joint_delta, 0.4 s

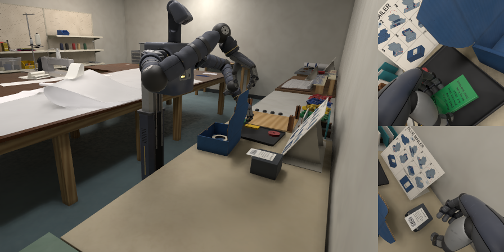R joints 80 52 -50 113 76 -90 29, 521 -201 1175, 0 0 -100, 91 42 0, 31, tips 15 24 124, 21 70 125, 4 70 126, -13 71 121, -28 72 109. L joints 38 78 -73 134 25 -51 62, 395 265 877, 0 0 -100, -97 22 0, 49, tips 15 -13 124, 21 -77 126, 4 -77 125, -13 -77 121, -27 -89 109. Torso joints 733. Base. Camera 828 -1177 1347, -46 82 -34, 86 50 3

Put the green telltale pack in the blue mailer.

R500500500500500500500501t500500500i500500500m500500500r500500500l500500500 L539530502502623517354486t500482497i500511498m500505499r500502500l500499500 B500500500
